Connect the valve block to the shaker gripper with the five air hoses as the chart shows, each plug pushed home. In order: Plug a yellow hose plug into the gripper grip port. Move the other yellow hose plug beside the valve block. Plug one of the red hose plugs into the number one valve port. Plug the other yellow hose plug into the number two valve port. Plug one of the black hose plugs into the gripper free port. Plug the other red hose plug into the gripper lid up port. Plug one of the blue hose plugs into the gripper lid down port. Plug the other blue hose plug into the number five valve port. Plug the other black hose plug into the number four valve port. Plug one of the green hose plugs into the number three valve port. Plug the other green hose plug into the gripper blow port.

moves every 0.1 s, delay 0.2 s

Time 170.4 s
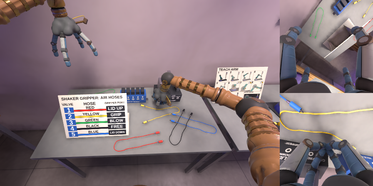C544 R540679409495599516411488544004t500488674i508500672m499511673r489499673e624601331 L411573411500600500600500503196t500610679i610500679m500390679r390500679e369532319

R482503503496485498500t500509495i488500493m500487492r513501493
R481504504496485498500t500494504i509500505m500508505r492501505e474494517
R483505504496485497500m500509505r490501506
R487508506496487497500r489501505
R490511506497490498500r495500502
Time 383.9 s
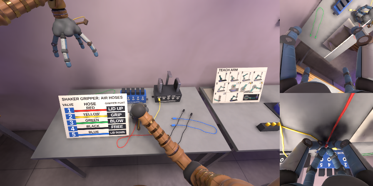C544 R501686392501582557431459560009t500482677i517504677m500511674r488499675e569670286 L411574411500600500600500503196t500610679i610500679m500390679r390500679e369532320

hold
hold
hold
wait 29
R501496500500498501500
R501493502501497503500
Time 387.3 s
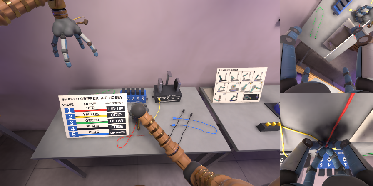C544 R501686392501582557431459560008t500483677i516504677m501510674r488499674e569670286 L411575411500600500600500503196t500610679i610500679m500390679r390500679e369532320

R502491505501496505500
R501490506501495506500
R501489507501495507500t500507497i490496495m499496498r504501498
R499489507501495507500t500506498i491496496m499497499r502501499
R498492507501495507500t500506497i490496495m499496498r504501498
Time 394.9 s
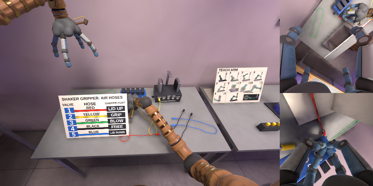C544 R470678413443560556460420546006t500486676i512500676m500512676r488500676e571667293 L411574411500600500600500503196t500610679i610500679m500390679r390500679e369532319

R499500495494492496500t500514492i480500487m500480487r520500487
R499500495494492496500
R498501495493492496500t500498502i503501502m500503502r497501502
R497502495493492496500t500503498i494501497m500494497r505501497
R496503495494492496500t500496502i506501503m500505503r494501503
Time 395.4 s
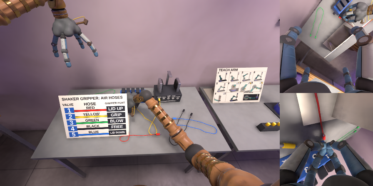C544 R469679410441570539447429547002t500488676i510499675m500510675r490499675e574661304 L411574411500600500600500503196t500610679i610500679m500390679r390500679e369532319

R495502494494493496500t500497502i505500503r495500503
R493502493494493496500
R492503493494492496500m500502501
R491505494493492496500
R490506494494492497500
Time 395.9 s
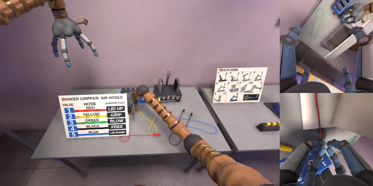C544 R465681406442579522436439547012t500484679i515500679m500515678r484500679e573653314 L411574411500600500600500503196t500610679i610500679m500390679r390500679e369532319

R491506495495494497500
R494504496496496498500
R497501497
hold
hold
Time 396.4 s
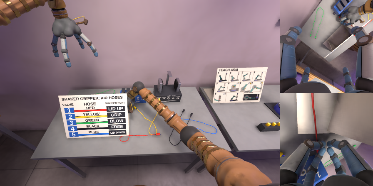C544 R461685404445583508427448544012t500484679i516500679m500516678r484500679e569647322 L411575411500600500600500503196t500610679i610500679m500390679r390500679e369532319

R501501499
R501504499
R500504499
R501502500
R501501499
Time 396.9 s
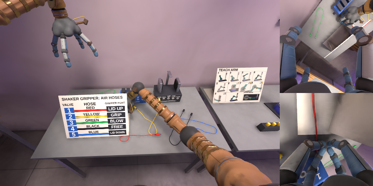C544 R460686404445583508427448545012t500484679i516500679m500516678r484500679e569647322 L411574411500600500600500503196t500610679i610500679m500390679r390500679e369532319

R501501499
R501502499
R501499499
hold
Rr498499501
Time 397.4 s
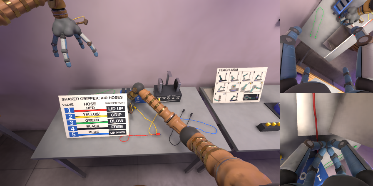C544 R460687404445583508427447544012t500484679i516500679m500516678r485501678e569647322 L411574411500600500600500503196t500610679i610500679m500390679r390500679e369532319

hold
hold
Rr498499502
hold
R502500499
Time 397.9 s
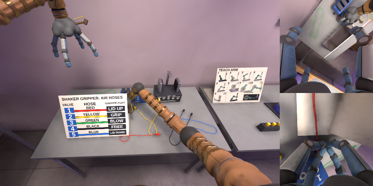C544 R460687404445583508427447544012t500484679i516500679m500516678r485500678e569647321 L411574411500600500600500503196t500610679i610500679m500390679r390500679e369532319

R504500499r497498501
R505500499
R505501499
R506500498
R508500498
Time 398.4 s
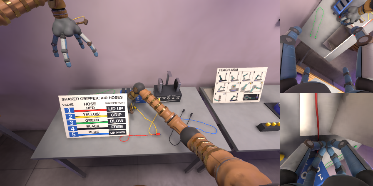C544 R462687404445583508427447544012t500484679i516500679m500516678r485500679e569648321 L411574411500600500600500503196t500610679i610500679m500390679r390500679e369532319

R509500498
R509500497
R509500498t500499500r499500500
R510499498
R510499499
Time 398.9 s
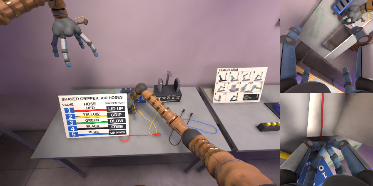C544 R466687403445583508428447544011t500485678i516500679m500516678r483499679e571649319 L411574411500600500600500503196t500610679i610500679m500390679r390500679e369532319

R509500499
R509500499t500498501r500501500
R509500499
R509500499r501500500
R509500498
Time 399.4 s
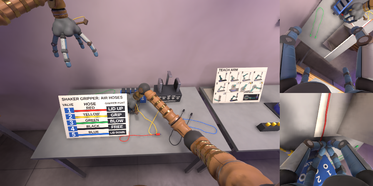C544 R470687403445583508428447544011t500485678i516500679m500516678r483500679e574650317 L411574411500600500600500503196t500610679i610500679m500390679r390500679e369532319

R509499498
R509499498t500497502
R507499498
hold
hold
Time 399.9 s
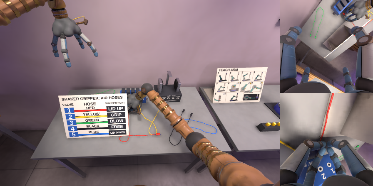C544 R475687402445583508428447544011t500485679i516500679m500516678r484500679e576652316 L411574411500600500600500503196t500610679i610500679m500390679r390500679e369532319

R502496500502499498500t500496501i501500500m500501500r499500500
R503492500505499496500t500492501i504500500m500504500r496500500
R504489500508498495500
R505489499510498494500t500499499
R504492500511498493500t500502499
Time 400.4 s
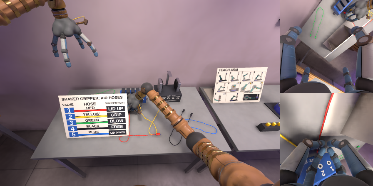C544 R476685403448585512425448541019t500479680i518500679m500518678r482500679e577651315 L411575411500600500600500503196t500610679i610500679m500390679r390500679e369532319

R502495501511498492500
R502496502510498492500e503496504
R503496502510498493500t500501500
R504497503511498493500
R504498503511498493500
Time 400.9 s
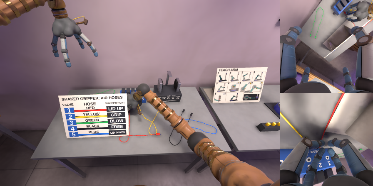C544 R478682405460587529416453526020t500480679i520500679m500520678r480500679e579651315 L411574411500600500600500503196t500610679i610500679m500390679r390500679e369532319

R503498503511498493500
R503499504510498493500
R503500503508499494500
R502499503506499496500
R501499501504499498500
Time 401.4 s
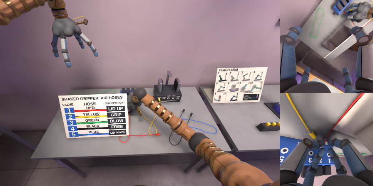C544 R480682407469585543410460515020t500480679i520500679m500520678r480500679e580651315 L411574411500600500600500503196t500610679i610500679m500390679r390500679e369532319

hold
hold
hold
R500503499501503501500t500501500i498500500m500499500r502500500
R500507498503506502500t500505497i492500496m500493496r508500496
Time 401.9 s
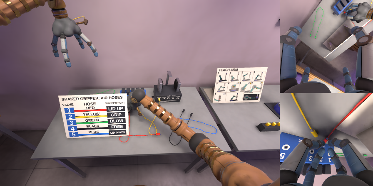C544 R480681408471584546408462512020t500480679i520500679m500520678r480500679e580652314 L411574411500600500600500503196t500610679i610500679m500390679r390500679e369532319

R498509497504507503500t500502500i498500500m500499500r502500500
R498508497504506503500t500503498i495500497m500496498r505500497
R499505497t500508496i488500493m500488494r512500493
R500501499501501501500t500499501i501500501m500501501r499500501
Rt500503499i495500498m500495498r505500498
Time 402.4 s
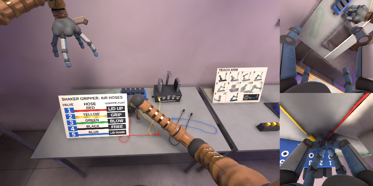C544 R479686408473580553411458519011t500484677i514500677m500515677r486500677e578656309 L411574411500600500600500503196t500610679i610500679m500390679r390500679e369532319

R501499499t500509495i486500492m500486492r514500492
Rt500499501i502500501m500501501r499500501
Rt500496503i507500504m500505504r493500504
Rt500494502i509500503m500507503r492501503
Ri506500502
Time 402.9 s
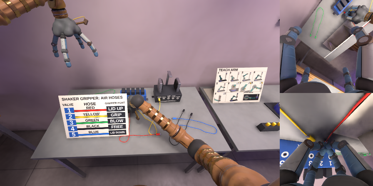C544 R479686408473580554412457519008t500486677i512500676m500513676r489499676e578657308 L411574411500600500600500503196t500610679i610500679m500390679r390500679e369532319

R500498500r497500501
hold
R500499500
R501501500
hold
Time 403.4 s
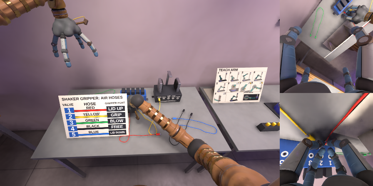C544 R479685408473580554412457519018t500481678i519500679m500519679r482500679e578657309 L411574411500600500600500503196t500610679i610500679m500390679r390500679e369532319

R501502499
R501502499
R501502499
hold
R501501499
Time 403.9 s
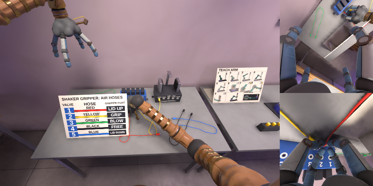C544 R479687408473580554412457519018t500481678i519500679m500519679r481500679e578657308 L411574411500600500600500503196t500610679i610500679m500390679r390500679e369532319

R502502499
R501502499
Rt500499501
R501499499
Rt500498502
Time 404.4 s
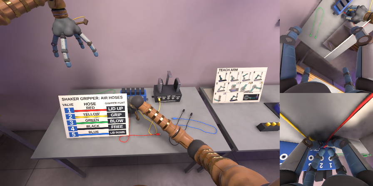C544 R479688408473580554412457519017t500482678i518500679m500519679r481500679e578657308 L411574411500600500600500503196t500610679i610500679m500390679r390500679e369532319

hold
hold
Rt500497502
hold
R500500500t500502501i497500500m500497500r504500500
R500502501t500505500i495500500m500495500r505500500
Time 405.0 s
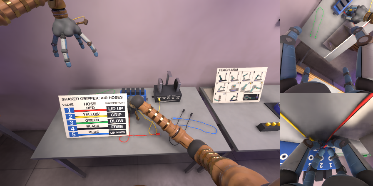C544 R479687408473580554412457519017t500483678i519500679m500519679r481500679e578657308 L411574411500600500600500503196t500610679i610500679m500390679r390500679e369532319

R500503502t500505500r506500500
R500503501t500499500i501500500m500495500r506500499
R500503500m500495500r506500499
Rm500495500r506500499
Rm500494499r501500499
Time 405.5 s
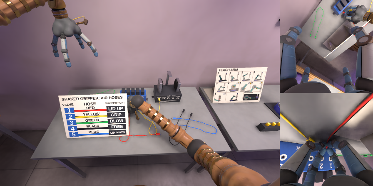C544 R479688409473580554412457519006t500488678i515502679m500514679r487500680e577657308 L411574411500600500600500503196t500610679i610500679m500390679r390500679e369532320

R500502499m500495500
Rt500501500i497498498m500494496r507500496
Rt500503499i493498497m500491494r511500495
Rm500492494
hold
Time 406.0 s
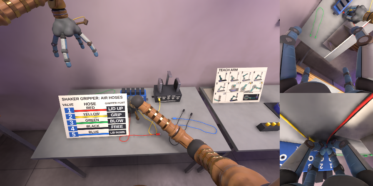C544 R479688409473580554412457519003t500487677i516501678m500510680r488500679e577657308 L411574411500600500600500503196t500610679i610500679m500390679r390500679e369532320

hold
R500501499
R500500499
R500498499
R500497498
R500497498i494499497r510501495
R500497498i495500498m499494497r509501496
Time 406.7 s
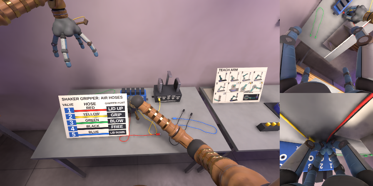C544 R479688409473580554412457519002t500487678i515501678m501509678r489499680e577657308 L411574411500600500600500503196t500610679i610500679m500390679r390500679e369532320

R501496499t500500501i500500501m499499501r503501499
R502496499t500503501i497500501m499496502r508501501
R501496499m500495502
R501496499t500506500i494500500m500496499r506500497
R501500499t500506499i493501499m499496497
